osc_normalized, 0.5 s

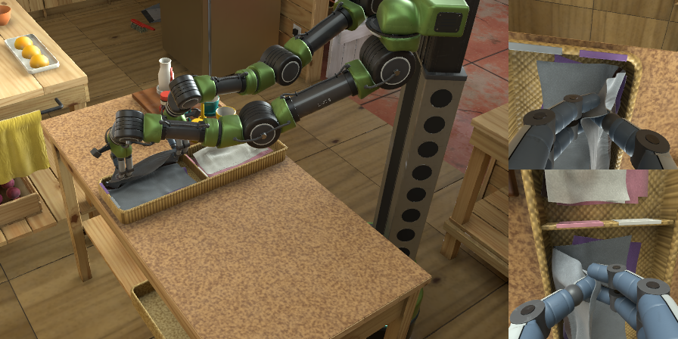R 658 186 92, -4 12 -99, -64 76 12, 0, tips 0 -3 142, 12 3 144, -12 4 145. L 806 300 94, 7 -8 -99, 61 -79 11, 0, tips 0 4 146, 12 -2 147, -12 -5 148. Base. Camera 420 1655 1183, 0 -79 -61, -100 -3 3

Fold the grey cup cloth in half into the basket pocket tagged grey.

[-0.064, 0.083, -0.110, 0.017, -0.009, 0.011, 1.00, 0.000, 0.000, 0.000, 0.000, 0.000, 0.000, 0.000, 0.000, 0.000, -0.061, 0.088, -0.113, 0.000, 0.000, 0.000, 1.00, 0.000, 0.000, 0.000, 0.000, 0.000, 0.000, 0.000, 0.000, 0.000, 0.000, 0.000, 0.000]
